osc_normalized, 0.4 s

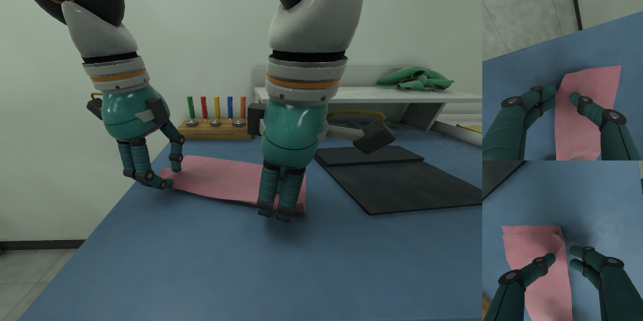R 375 -54 886, 15 -2 -99, -94 32 -15, 21, tips 0 -19 145, 12 18 147, -12 19 147. L 436 132 885, 13 -8 -99, 94 -31 15, 20, tips 0 19 146, 12 -18 147, -12 -18 146. Base. Head 0 31. Camera 198 0 1056, 85 0 -52, 0 -100 0

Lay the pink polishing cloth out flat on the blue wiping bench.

[0.028, 0.043, -0.096, 0.038, 0.116, -0.001, 0.67, 0.000, 0.000, 0.000, 0.000, 0.000, 0.000, 0.000, 0.000, 0.000, 0.000, -0.056, -0.096, 0.033, 0.119, 0.000, 0.67, 0.000, 0.000, 0.000, 0.000, 0.000, 0.000, 0.000, 0.000, 0.000, 0.000, 0.000, 0.000, 0.000, 0.000]
